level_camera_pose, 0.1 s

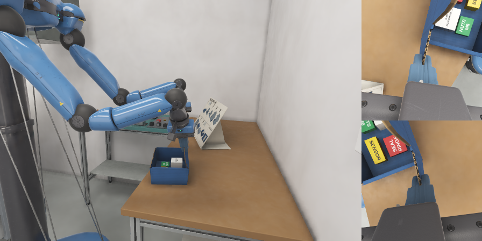R 27 320 807, 18 91 37, 98 -12 -18, 2. L 28 318 1117, 14 92 -37, -99 12 -9, 2. Base. Camera 507, 1 25 97, 100 -3 0
R507580452518591537598488482002 L507580529514592463401512491002 B500500500

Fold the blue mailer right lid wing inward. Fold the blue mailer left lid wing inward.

R505580452521591536595489472000 L506580529518591463403512481000
